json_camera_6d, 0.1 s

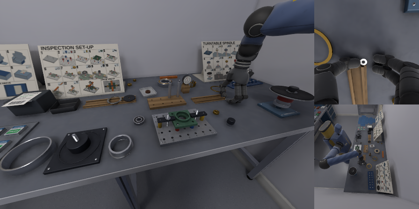R 402 -30 599, 1 83 55, 13 55 -83, 30, tips 0 -27 158, 15 25 160, -15 25 160. Base. Head -3 34. Camera 318, 0 -83 -56
{"arm": {"position": [0.402, -0.030, 0.599], "rotation": [0.992, -0.075, 0.101, 0.126, 0.548, -0.827], "gripper": 0.030, "thumb": [0.000, -0.027, 0.158], "index": [0.015, 0.025, 0.160], "middle": [-0.015, 0.025, 0.160]}, "base": [0.000, 0.000, 0.000], "head": [-0.053, 0.594]}

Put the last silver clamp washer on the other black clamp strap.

{"arm": {"position": [0.404, -0.029, 0.598], "rotation": [0.992, -0.075, 0.101, 0.126, 0.548, -0.827], "gripper": 0.026, "thumb": [0.000, -0.024, 0.158], "index": [0.015, 0.023, 0.160], "middle": [-0.015, 0.022, 0.159]}, "base": [0.000, 0.000, 0.000], "head": [-0.053, 0.594]}
